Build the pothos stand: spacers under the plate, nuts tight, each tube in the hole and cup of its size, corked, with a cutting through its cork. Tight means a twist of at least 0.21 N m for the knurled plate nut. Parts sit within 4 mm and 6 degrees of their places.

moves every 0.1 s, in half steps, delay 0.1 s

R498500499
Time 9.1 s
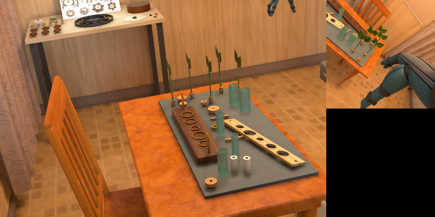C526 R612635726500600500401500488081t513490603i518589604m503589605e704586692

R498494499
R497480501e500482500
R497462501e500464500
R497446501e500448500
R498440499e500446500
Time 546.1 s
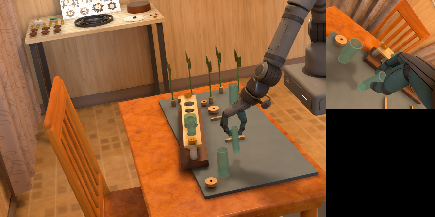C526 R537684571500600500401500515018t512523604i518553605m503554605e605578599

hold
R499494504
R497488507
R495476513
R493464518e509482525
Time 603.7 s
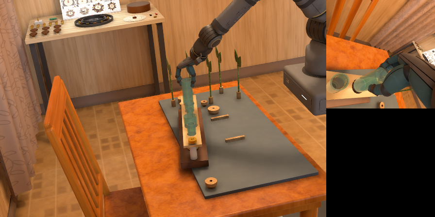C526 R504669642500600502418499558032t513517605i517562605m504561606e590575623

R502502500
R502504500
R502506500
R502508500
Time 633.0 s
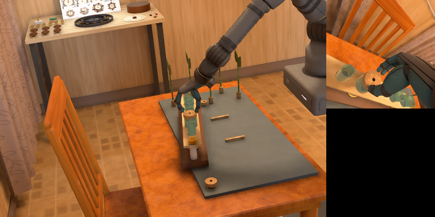C526 R503674598499600500405500532034t513517604i518563605m504565605e590580611

Rt500502500i500497500m500496500
R500500500t500502500i500496500m500496500
Rt500501501m500496501
Rm500496500
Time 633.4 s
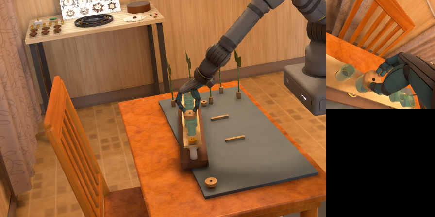C526 R503674598499600500405500532025t513522604i518558605m504561605e590580611

Rt500504499i500498499m500499499
Rt499500500i500499500m500498500
Rt499504500i500497500m500496500
R500500500i500498501
Rt500504500i500497500m500495500
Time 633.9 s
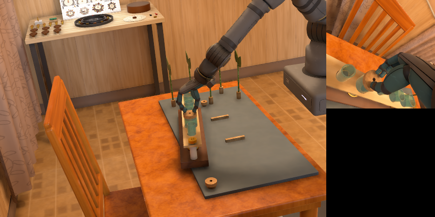C526 R503674598499600500405500532019t513524604i517555605m504556605e590580611

Rt500504500i500496500m500496500
Rt500502500i500497500m500498500
Rt501505498i500497499
Rt500501500i500499500m500498500
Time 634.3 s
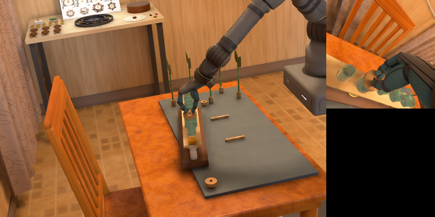C526 R503674598499600500405500532009t513529604i517551605m504551605e590580611

Rt500504499i500498500m500499500
Rt501510497i500493498m500497499
Rt500499500i500499500m500499500
Rt500500502i500498501m500496501
Rt499498502
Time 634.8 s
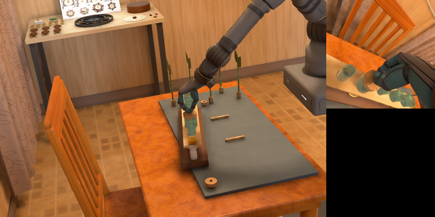C526 R503674598499600500405500532000t513535602i517546604m504549605e590580611

Rt500502501i500496500m500495500
Rt500503499m500498499
Rt501508497i500495498m500497498
Rt501514494i499491496m500495497
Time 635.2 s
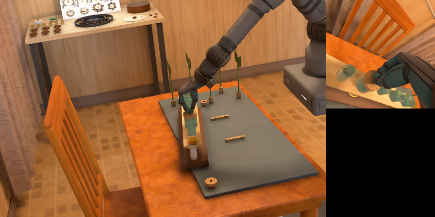C526 R503674598499600500405500532000t513535604i518544605m504544605e590580611

Rt502519491i499488494m500494497
Rt502517492
Rt503516493
hold
R498500502
R498502502
R498504502
R500506502
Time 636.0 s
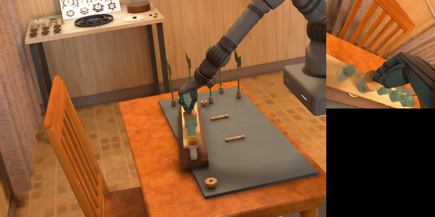C526 R503674598499600500405500532000t512539603i518543604m504542604e590580611

R500506502
R500508500
R500510500
R500512500
R500514500
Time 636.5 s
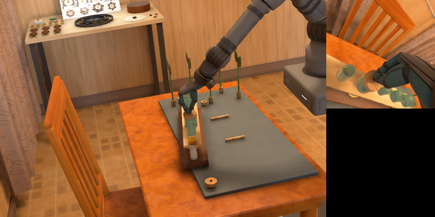C526 R503674598499600499405499532000t512539603i518542604m504542604e589581610

R502516500500498498500
hold
R502516500
hold
hold
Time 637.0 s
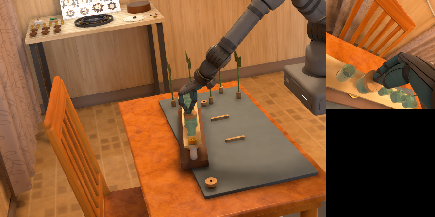C526 R503675598499600499405499531000t511539603i518542604m504542604e589581610

R502510500
R502506500i499490496
R502500500t503510496i499494498m500498500
R502496498t502500500i499500500m500503501
R500494500t501487502i499511501m500511501
Rt501486502i499511501m500511501
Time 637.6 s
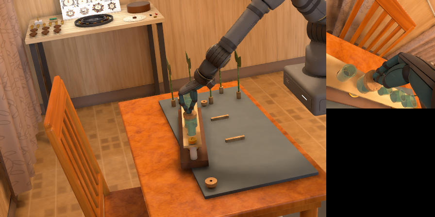C526 R503674598500600499405500531000t512538603i519543605m504543604e589580611

Rt501489501i500509501
hold
Ri500501500
Rt500499500
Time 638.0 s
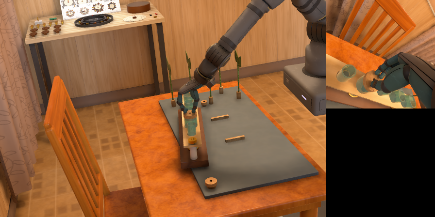C526 R503674598500600499405500531016t513525605i518554606m503554605e589580611

hold
Rt500498500i500502500m500502500
Rt500493500i500507500m500507500
hold
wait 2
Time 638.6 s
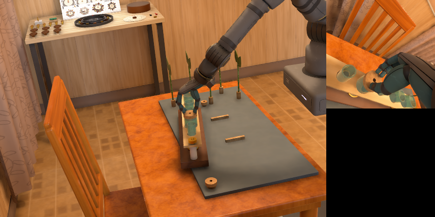C526 R503674598500600499405500531026t513520605i518559606m503559606e589580611

hold
Rt500498500i500502500m500501500
Rt500493500i500507500m500507500
hold
hold
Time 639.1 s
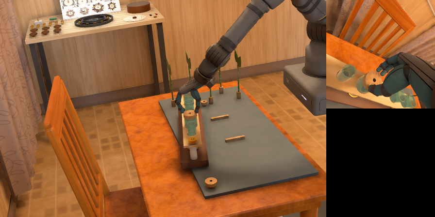C526 R503674598500600499405500531037t513515605i518565606m503565606e589580611

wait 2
Rt500498500i500502500m500501500
Rt500494500i500506500m500505500
R498504502t500498500i500502500m500501500
R498512502t500495500i500505500m500505500
